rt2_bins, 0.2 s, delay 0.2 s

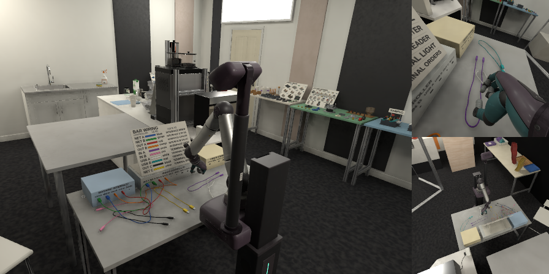R 536 -105 106, 37 7 -93, -8 -99 -10, 8, tips 17 31 106, 18 64 108, 6 43 74, -10 40 66, -21 39 59. Base. Camera -656 796 901, 73 -59 -34, -62 -78 4

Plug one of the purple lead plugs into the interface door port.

0 137 90 124 124 126 97 235 128 128 128 128 128 128 128 128 128 128 128 128 128 128 128 128 128 128
